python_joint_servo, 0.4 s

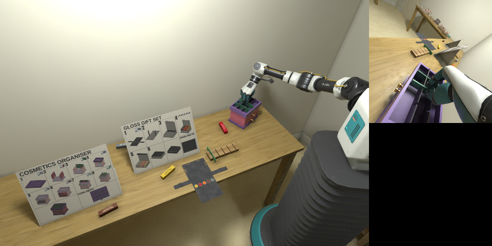R joints 21 58 53 95 -84 -86, 390 -576 937, 7 7 -99, 62 78 10, 0, tips 16 40 124, 24 53 126, 7 53 125, -10 43 56, -22 41 51. Torso joints 451. Base. Camera 640 740 1981, 10 -71 -69, -99 -12 -2
arm.servo_j([0.367, 1.012, 0.917, 1.653, -1.466, -1.497])
arm.gripper.move(0.000)
arm.move_thumb(0.016, 0.040, 0.124)
arm.move_index(0.024, 0.053, 0.126)
arm.move_middle(0.007, 0.053, 0.125)
arm.move_ring(-0.010, 0.043, 0.056)
arm.move_little(-0.022, 0.041, 0.051)
torso.move(0.451)
base.move(0.000, 0.000, 0.000)

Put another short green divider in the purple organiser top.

arm.servo_j([0.379, 0.992, 0.886, 1.633, -1.464, -1.521])
arm.move_thumb(0.017, 0.054, 0.119)
arm.move_index(0.022, 0.046, 0.123)
arm.move_middle(0.005, 0.045, 0.121)
arm.move_little(-0.021, 0.041, 0.052)
